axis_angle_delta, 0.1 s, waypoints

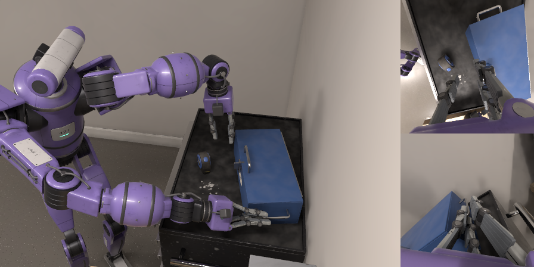R 762 370 1041, 47 85 -25, 41 -46 -78, 3. L 477 435 1149, 9 10 -99, 64 76 13, 42. Camera 1258 -191 1955, -64 44 -63, 56 83 0

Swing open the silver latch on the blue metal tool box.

right position: -0.6 -0.8 -0.1; rotation: -0.29 0.26 0.92 1.3; gripper: 0.0
left position: -0.1 -0.1 0.2; rotation: 0.93 -0.23 -0.28 0.1
